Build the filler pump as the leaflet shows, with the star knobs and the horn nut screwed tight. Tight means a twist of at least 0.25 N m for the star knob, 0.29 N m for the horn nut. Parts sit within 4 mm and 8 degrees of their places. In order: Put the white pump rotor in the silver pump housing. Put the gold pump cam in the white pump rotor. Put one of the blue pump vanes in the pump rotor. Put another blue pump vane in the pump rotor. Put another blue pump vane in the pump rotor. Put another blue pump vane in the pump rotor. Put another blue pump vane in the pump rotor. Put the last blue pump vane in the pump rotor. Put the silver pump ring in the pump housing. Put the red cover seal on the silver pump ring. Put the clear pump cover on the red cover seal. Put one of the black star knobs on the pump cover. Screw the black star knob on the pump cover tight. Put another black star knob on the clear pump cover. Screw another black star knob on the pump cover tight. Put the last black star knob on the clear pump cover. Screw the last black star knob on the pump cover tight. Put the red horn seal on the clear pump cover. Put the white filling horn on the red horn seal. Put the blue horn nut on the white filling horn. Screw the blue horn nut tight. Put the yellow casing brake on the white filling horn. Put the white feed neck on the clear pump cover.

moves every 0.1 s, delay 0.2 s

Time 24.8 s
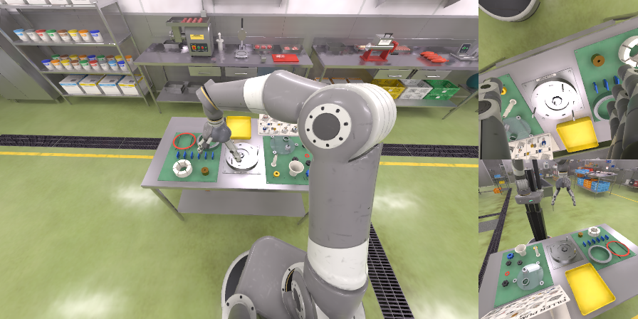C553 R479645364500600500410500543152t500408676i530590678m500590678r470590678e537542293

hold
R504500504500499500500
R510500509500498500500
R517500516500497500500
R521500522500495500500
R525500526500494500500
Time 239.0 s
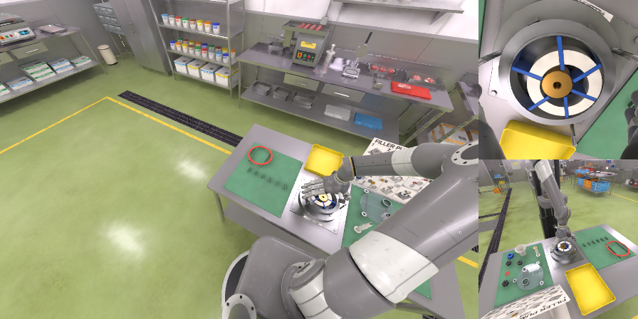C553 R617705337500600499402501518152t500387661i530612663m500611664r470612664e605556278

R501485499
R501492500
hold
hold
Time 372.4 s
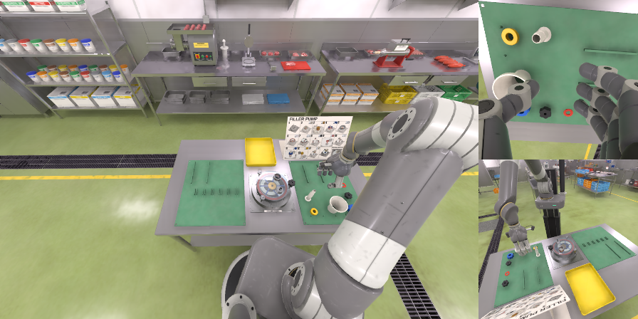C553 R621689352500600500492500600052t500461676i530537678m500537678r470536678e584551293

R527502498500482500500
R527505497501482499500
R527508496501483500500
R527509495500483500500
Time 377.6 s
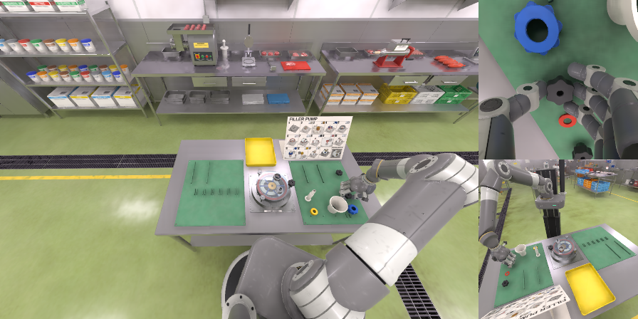C553 R663725345500600500408500540031t500474675i530521677m500528679r470519676e619585292

R500494500
R500491499
R500489499
R500488500
R499489500
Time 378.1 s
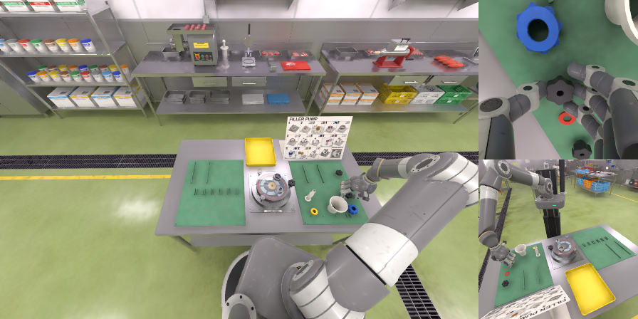C553 R663722345500600500408500540031t500474675i530521677m500528679r470519676e618582291

R499491500
R500494501
R500497501
hold
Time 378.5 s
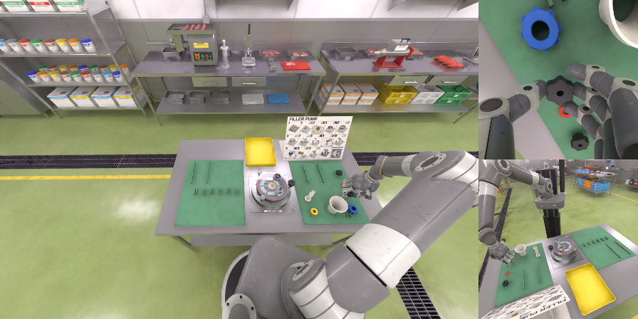C553 R663718345500600500408500540031t500474675i530521677m500528679r470519676e617580290

hold
Rt500508498i500499500m500487496r500499500
R500499499
R500491500500498500500
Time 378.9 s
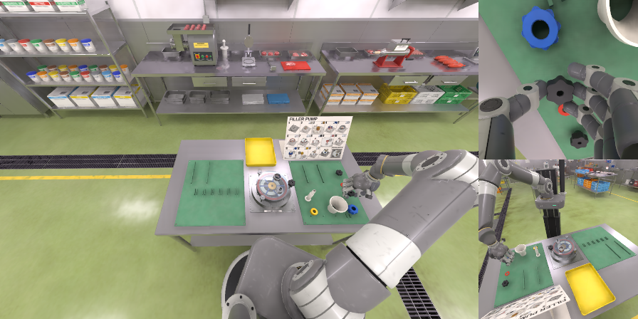C553 R663717346500600500408500540031t500474675i530521677m500528679r470519676e617580290

R498482501500497500500
R497473501500496500500
R496467501499495500500
R496461502500494500500
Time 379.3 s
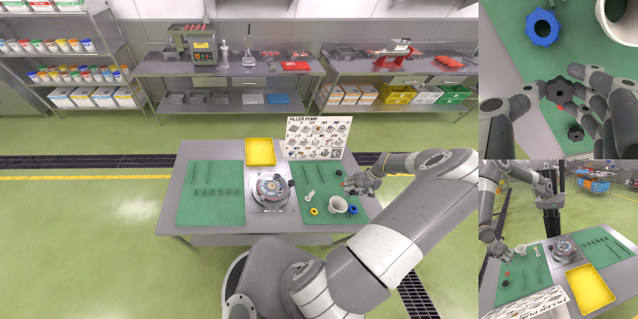C553 R662710346500600500407500536031t500474675i530520677m500528679r470519676e615575288

R493459503500493500500
R487464501499491500500
R480473500499489500500
R470486499500486501500
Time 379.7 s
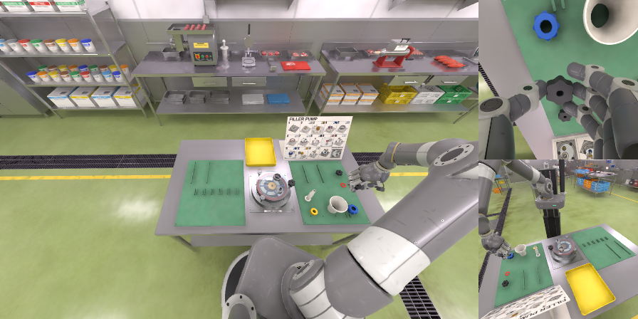C553 R659693347501600500403501526031t500474675i530520677m500528679r470518676e610564284

R462495497500484501500
R458498496500484500500
R456498496500484500500
R455499495499483501500
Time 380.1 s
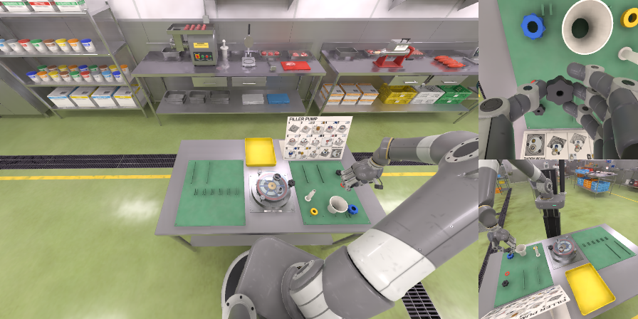C553 R643689346501600500400501503031t500474675i530520677m500528679r470518676e603556281

R455501494499483501500
R455500496500483500500
R456499496500483500500
R455499497500483501500
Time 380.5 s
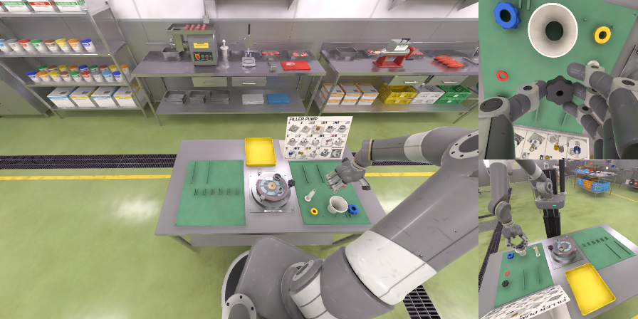C553 R623689344501600500403501477031t500474675i530520677m500528679r470518676e596550279

R456499497499484501500
R456499497499484500500
R455500496500483500500
R456500496500483501500
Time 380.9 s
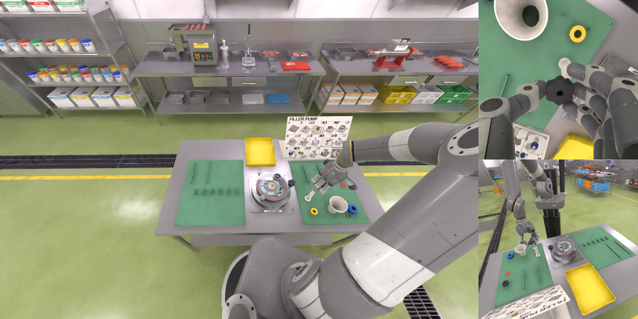C553 R606689343501600500410501456031t500474675i530520677m500528679r470518676e591546279

R456500495500483501500
R457500496500483501500
R456499497500483501500
R456499497500484500500
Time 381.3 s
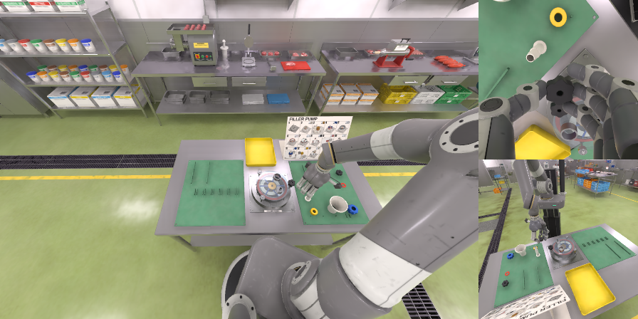C553 R584689341500600500427500431031t500474675i530520677m500528679r470518676e583542279

R456499496500484500500
R456499495499483501500
R456499495499483501500
R457500495500483500500
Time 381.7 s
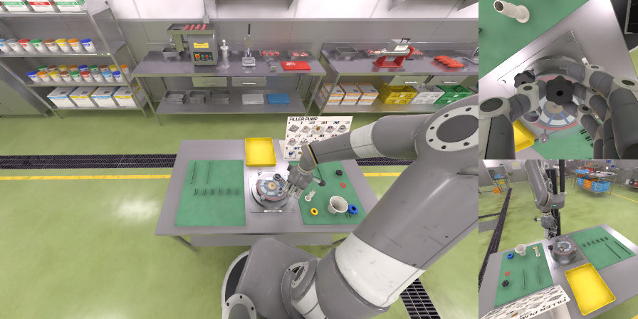C553 R564689340500600500447500415031t500474675i530520677m500528679r470518676e577540281

R457501495500483500500
R458506495500483501500
R462510497500484501500
R469514498500484501500
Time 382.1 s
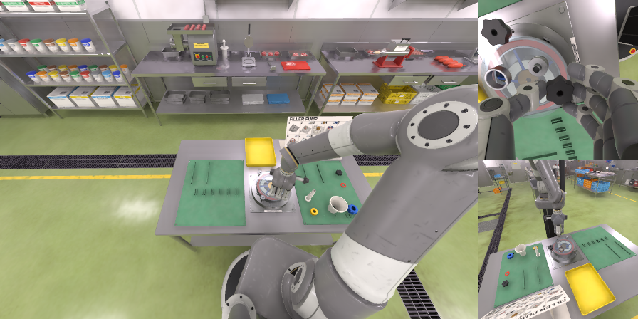C553 R545690338500600500471500404031t500474675i530520677m500528679r470518676e571541285

R475516499500486501500
R481515499500489500500
R487512499500491500500
R493506499
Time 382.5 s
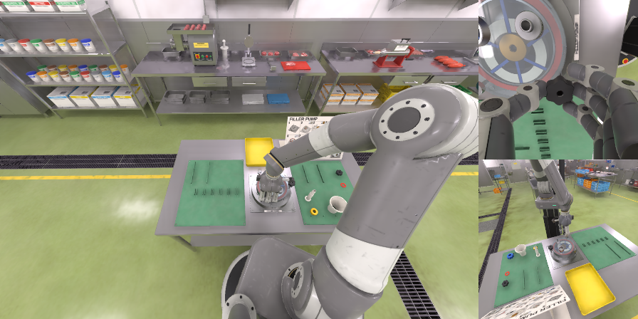C553 R533696338500600500492500400031t500474675i530520677m500528679r470518676e567545294

hold
hold
R500500500501500500500
hold
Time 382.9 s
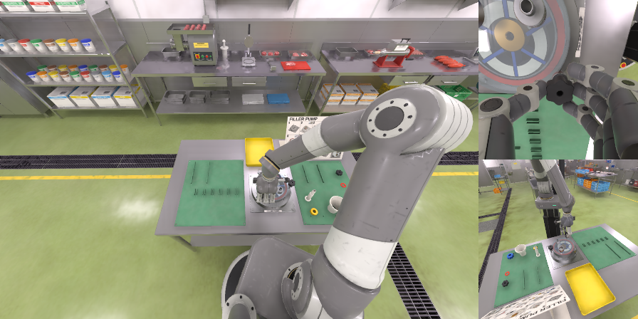C553 R531698338500600500496500400031t500474675i530520677m500528679r470518676e567546295

hold
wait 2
R499500499
hold
hold
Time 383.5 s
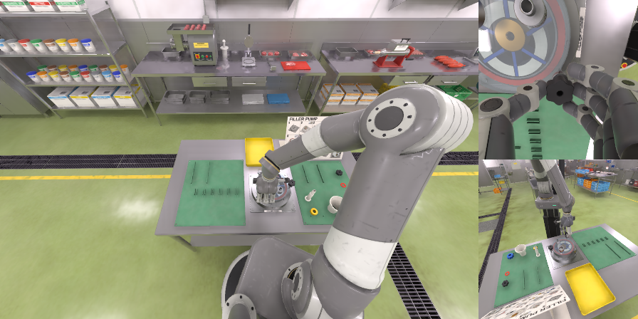C553 R531698338500600500496500400031t500474675i530520677m500528679r470518676e566546295

R500500500
hold
R499500500
hold
R500500500
hold
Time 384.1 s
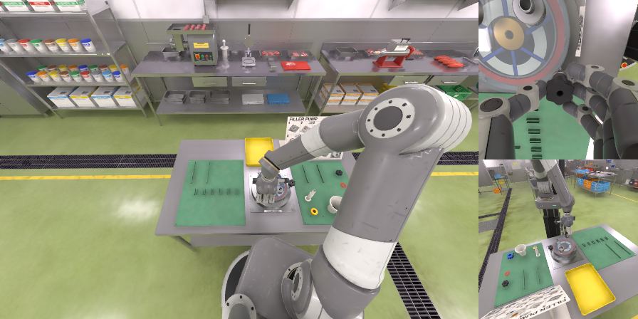C553 R531698337500600500496500400031t500474675i530520677m500528679r470518676e566546295

hold
R500500500t500507498m500486495
hold
R500501500
hold
R500501500
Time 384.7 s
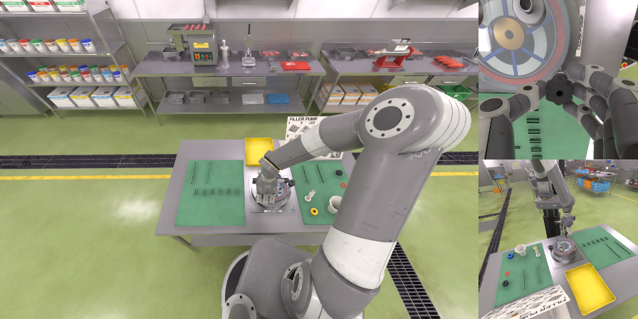C553 R531698337500600500496500400031t500473676i530520677m500528678r470518676e566546296

R500502500
R500502500
R501502500
R500502500
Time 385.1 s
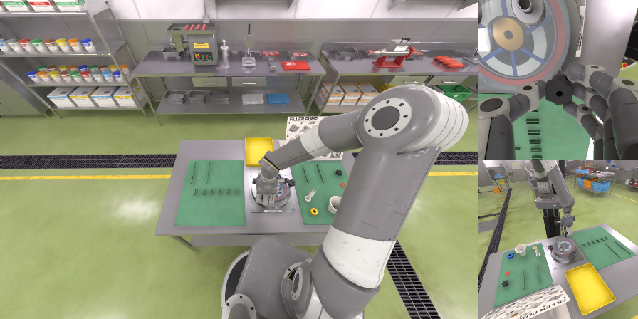C553 R531699337500600500496500400031t500473676i530520677m500528678r470518676e566546296

R500502500
R500502500
hold
hold
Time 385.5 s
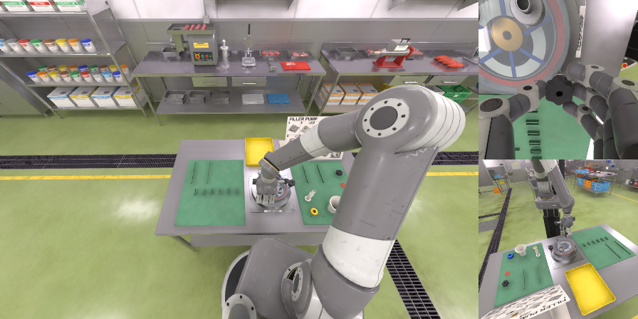C553 R531700337500600500496500400031t500473676i530520677m500528678r470518676e566547297

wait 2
R500501501
R500502501
R500502500
R500502500
R500503500
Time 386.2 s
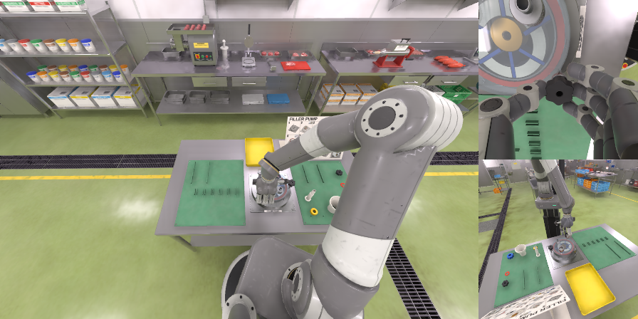C553 R531700337500600500496500400031t500473676i530520677m500528678r470518676e565547297

hold
R499502500
hold
hold
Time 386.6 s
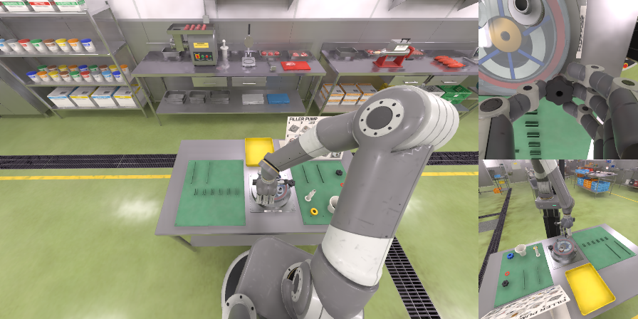C553 R531701337500600500496500400031t500473676i530520677m500528678r470518676e565548298

hold
hold
R500501500
hold
R500501501
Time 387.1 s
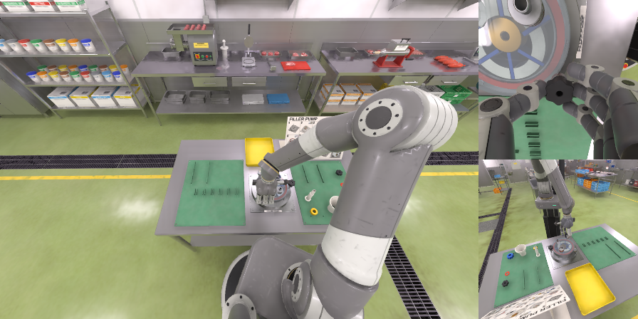C553 R531702337500600500496500400031t500473676i530520677m500528678r470518676e565548298

R500502501
hold
R500502501
hold
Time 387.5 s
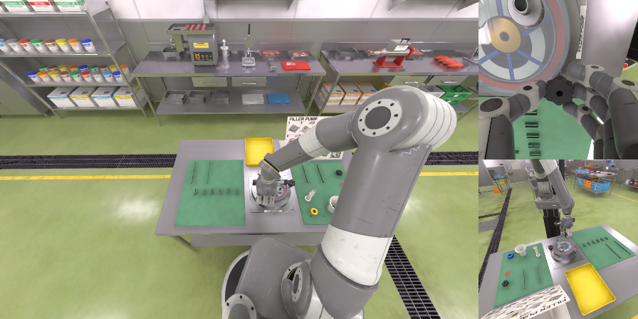C553 R531702337500600500496500400031t500473676i530520677m500528678r470518676e565548299

hold
R499502500500509500500
R500502500500521500500
R500502500500533500500
R500502500500541500500
R500502500500545500500e480496498
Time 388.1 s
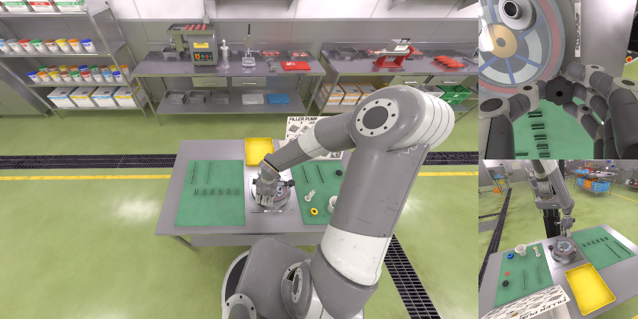C553 R531702337500600500475500403031t500473676i530520677m500528678r470518676e563547298

R500502500500546500500
R500502500500546500500
R500502500500547500500
R500502500500547500500
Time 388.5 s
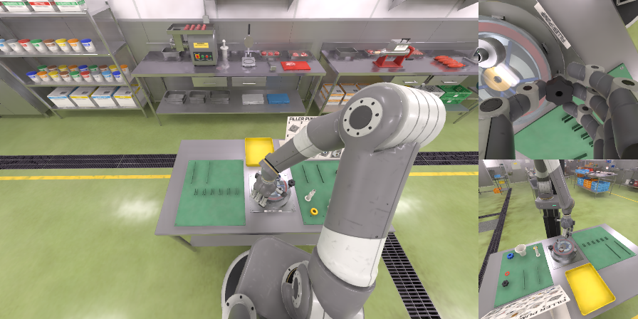C553 R532702337500600500420500440031t500473676i530520677m500527678r470518676e555545297

R500502500500546500500
R500502500500546499500
R500502501500546499500
R500502500500546500500
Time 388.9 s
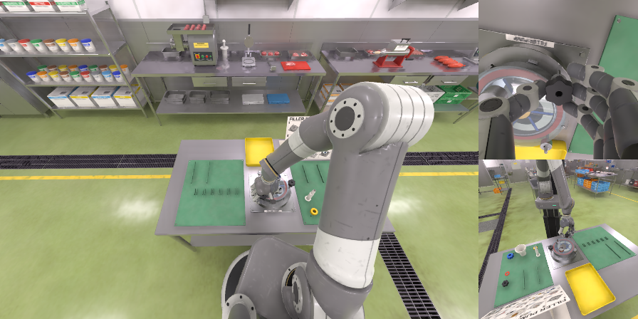C553 R532702336500600500400500505031t500473676i530520677m500527678r470518676e548544296

R500501500500546500500t500509498m500488497
R500501500500546500500
R500502500500547500500
R500502500500547500500
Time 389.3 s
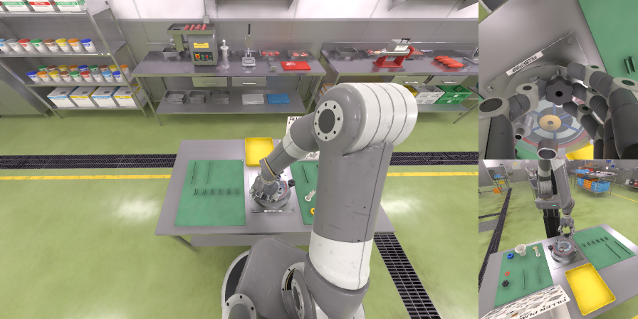C553 R532702335500600500427500568031t500473676i530520677m500527678r470518676e542543295

R500502500500546500500
R500502500500546500500
R500502500500546500500
R500502500500546500500
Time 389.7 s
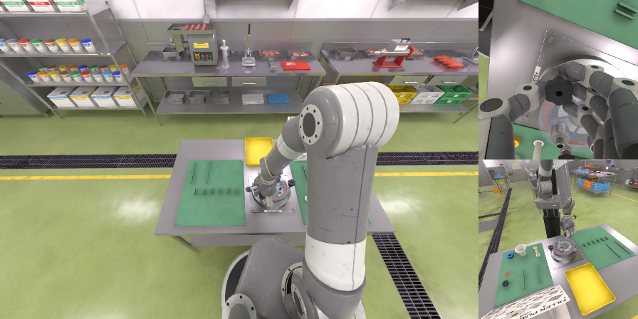C553 R531702335500600500488500599031t500473676i530520677m500527678r470518676e535543294

R500502500500546500500
R500502501500546500500
R500502501500547500500
R500502501500547500500
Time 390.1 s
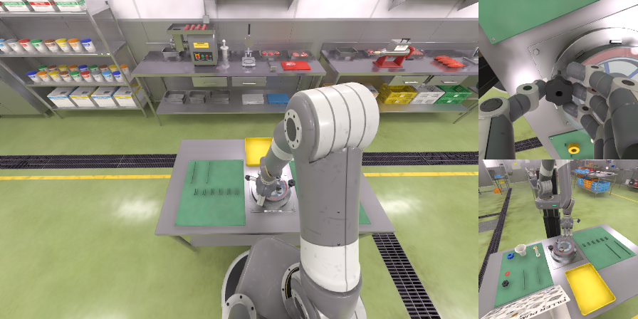C553 R530702335499600500547500588031t500473676i530520677m500527678r470518676e530544293

R500502501500546500500e476505498
R500502501500546499500
R500502501500546499500
R500502501500546500500
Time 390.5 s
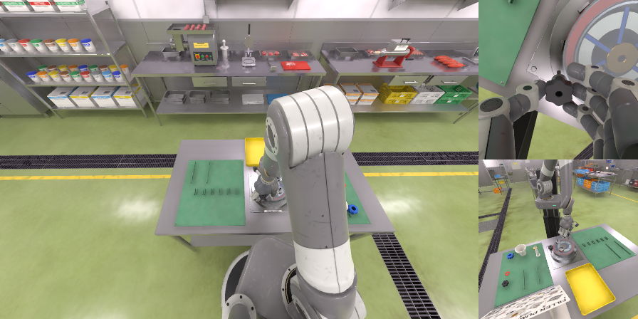C553 R530702336499600500596501529031t500473676i530520677m500527678r470518676e519546292

R500502501500546500500
R500502500500546500500
R500502500500547500500
R500502500500547500500
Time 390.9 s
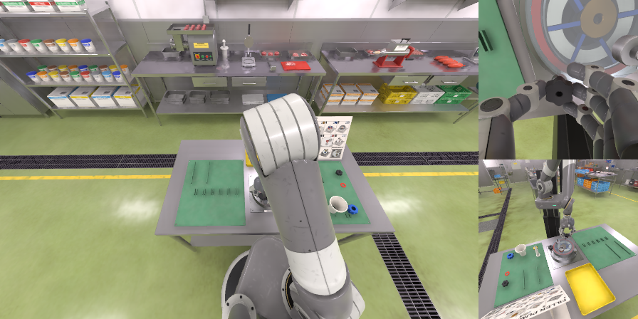C553 R530702337500600500592500461031t500473676i530520677m500528678r470518676e510548290

R500502500500546500500
R500502500500546500500
R500502501500545500500
R500502501500537500500
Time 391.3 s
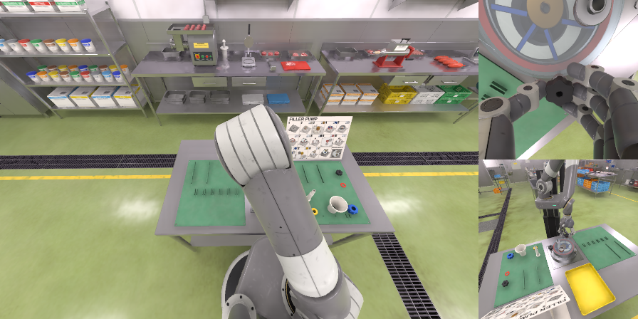C553 R530702337500600500545500411031t500474676i530520677m500528678r470518676e501552288

R500502500500526500500
R500502500500514500500
R500502500500505500500
hold
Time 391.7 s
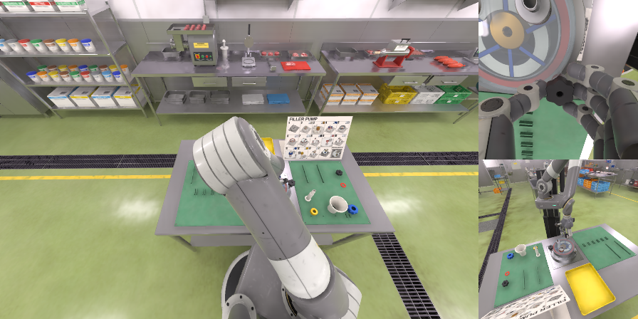C553 R531703337500600500501500400031t500474676i530520677m500528678r470518676e496555287

hold
Rt500504499m500493499
Rt500499500m500499500
Rt500498500i500502500m500501500r500502500
Rt500497500i500503500m500502500r500503500
Rt500496500i500505500m500503500r500505500
R500501500t500491500i500510501m500508500r500511501
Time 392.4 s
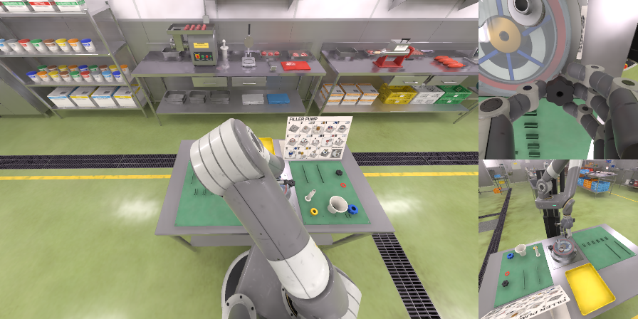C553 R531703337500600500497500400034t500472676i530521677m500530678r470519676e495556287

Rt500488500i500512501m500509500r500513501
Rt500488500m500504500
Rt500490501m500499500r500506501
Rr500503501
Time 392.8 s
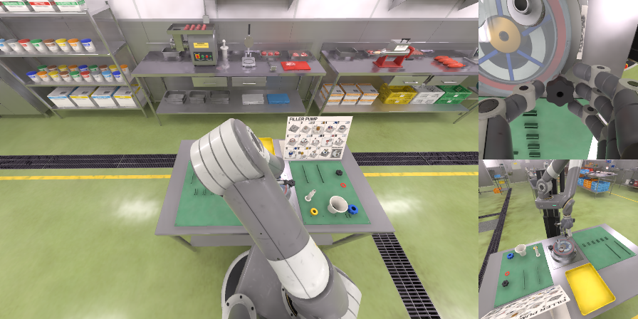C553 R531703337500600500497500400047t500466675i530530678m500537678r470529677e495556287

Ri500502501
Rt500498500i500501500r500501500
Rt500499500i500501500
Rt500500501
Rt500501500
R500500500500494500500
R500501500500484500500t500502500
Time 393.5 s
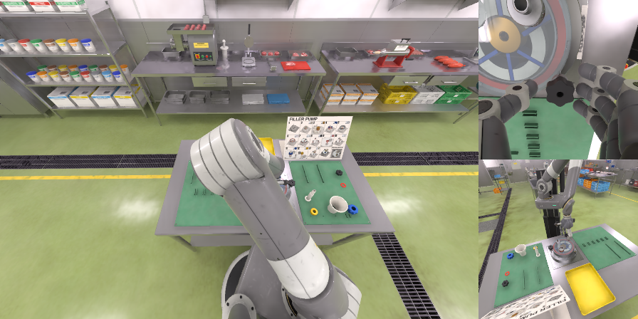C553 R531703337500600500497500400054t500459676i530535678m500536678r470535678e495556287

R500501499500471500500t500502500
R499500499499458500500t500503500
R498500500499450500500
R499500500500449500500t500503500
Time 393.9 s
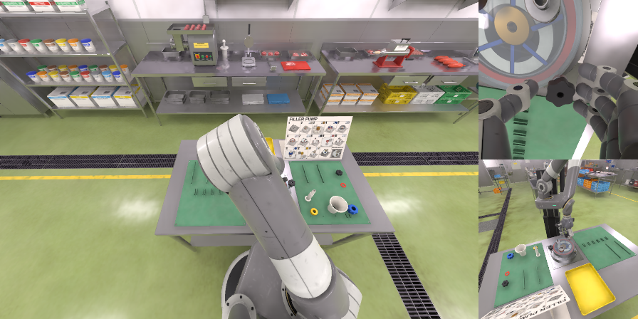C553 R531703337500600501529501404052t500460676i530535678m500536678r470535678e501552288

R500500499500448500500
R500500499500448500500t500501500
R500500500500449500500
R500499500500449500500t500499500
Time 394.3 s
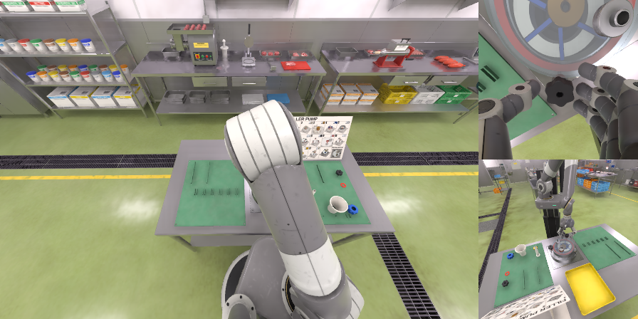C553 R530703337500600500589500454050t500463676i530535678m500536678r470535678e512548290

R500499499500449500500
R500499499499449500500
R500499499499450500500
R500500500500449500500
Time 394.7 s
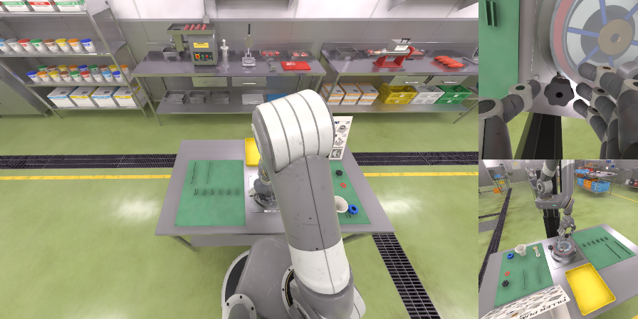C553 R530703336500600500595500531050t500462676i530535678m500536678r470535678e521545292

R500500499500449501500
R501499499499449501500
R501499499500449500500
R501500500500450500500
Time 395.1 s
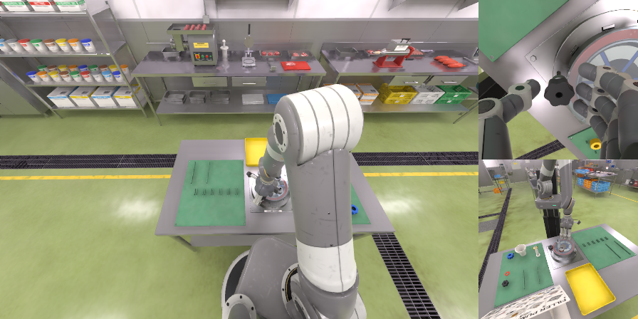C553 R530703335500600500545500590050t500462676i530535678m500536678r470535678e530544293

R501500500500450500500
R501500500500449500500
R501500500500449500500
R501500500499449500500
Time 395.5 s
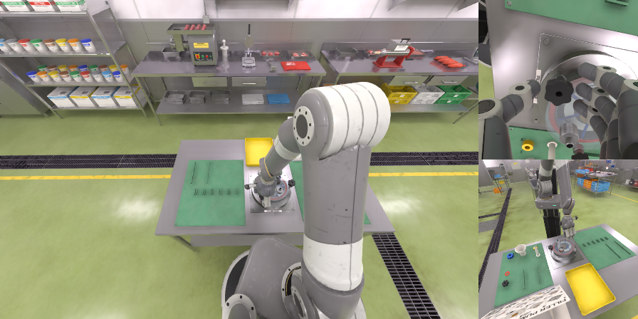C553 R531702335500600500468500595050t500462676i530535678m500536678r470535678e538543294

R500500500499449500500
R500500501500449500500
R501500501500449500500
R501500501500449500500
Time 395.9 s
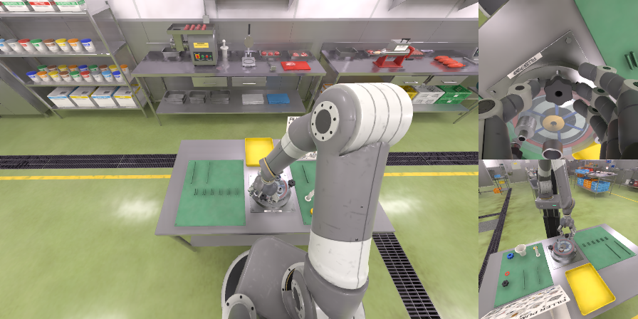C553 R532702335500600500415501552050t500462676i530535678m500536678r470535678e544544296

R500500501500449501500
R500500500500450500500
R500500500500450500500e514503502
R500500500500449500500
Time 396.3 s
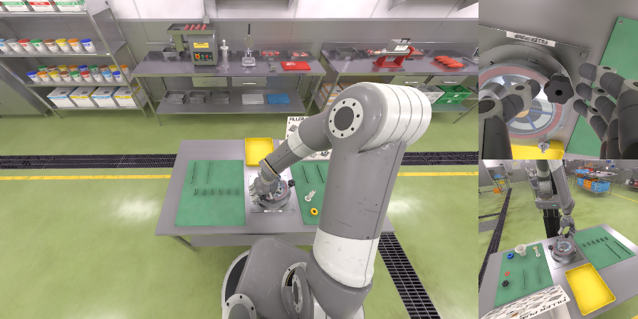C553 R532702336500600500406500466050t500462676i530535678m500536678r470535678e554545297

R500499501500449500500
R501499501500449500500
R500500500500455500500
R499500500500466500500
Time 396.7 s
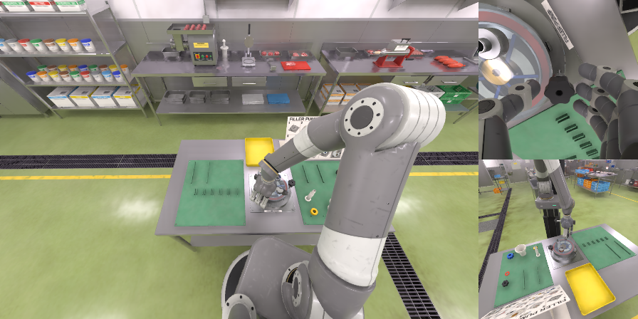C553 R531702337500600500458500409050t500462676i530535678m500536678r470535678e562547298

R499500500500478500500
R500500500500491500500
hold
hold
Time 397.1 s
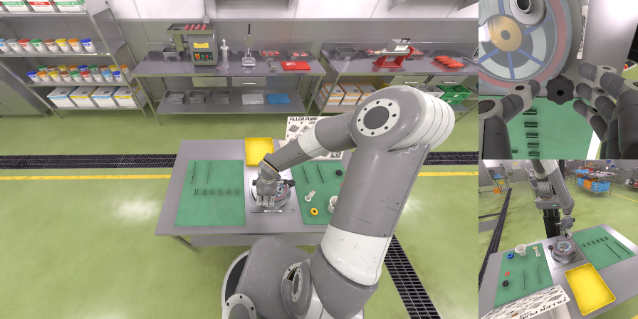C553 R531702337500600500502500400050t500462676i530535678m500536678r470535678e565548299

Rt500504500i500496500m500496500r500496500
Rt500512500i500488500m500488500r500488500
Rt500512500i500488500m500488500
Rt500501500i500499500m500499500r500499500
Rt500501499i500502500m500500499r500502500
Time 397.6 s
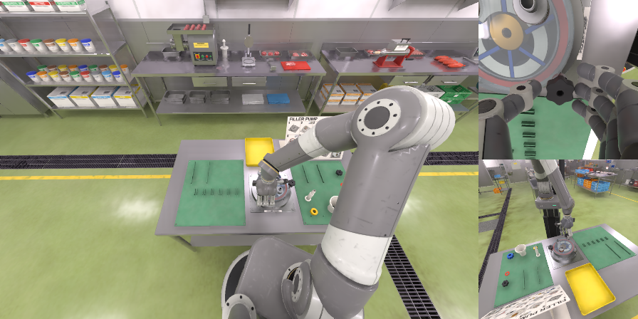C553 R531702337500600500502500400038t500468676i530529678m500530678r470528678e565548299

Rt500504498i500501499m500497498r500501499
Rt500508497i500497498m500495498r500497498
Ri500497499r500497499
Rt500507498i500496500m500493499r500496500
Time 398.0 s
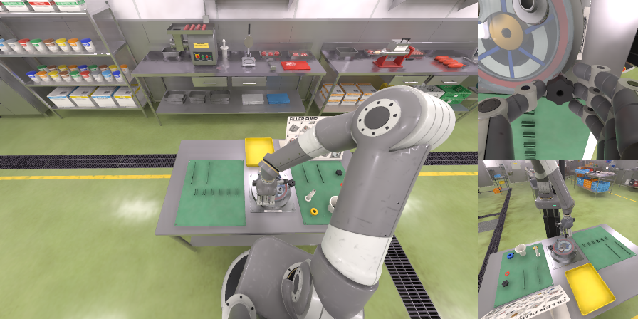C553 R531702337500600500502500400034t500472675i530527678m500530678r470527677e565548298

Ri500497500
Ri500497500m500492499r500497500
R500500499500501500500t500507499m500491499
R500500499500509500500i500498500m500491498r500498500
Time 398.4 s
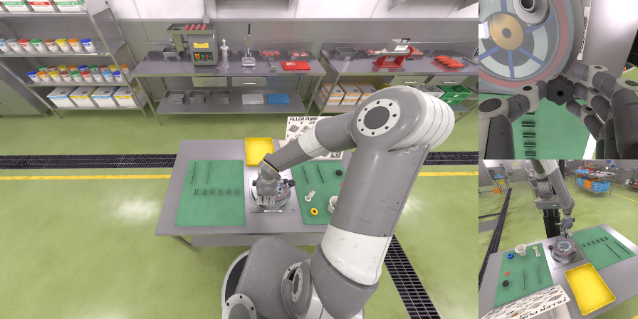C553 R531702337500600500502500400032t500474674i530523677m500529678r470523677e565548299

R500500499500520500500t500508498m500491498
R500500499500532500500i500498500m500490498r500498500
R500500499500541500500t500509498
R500501499500545500500
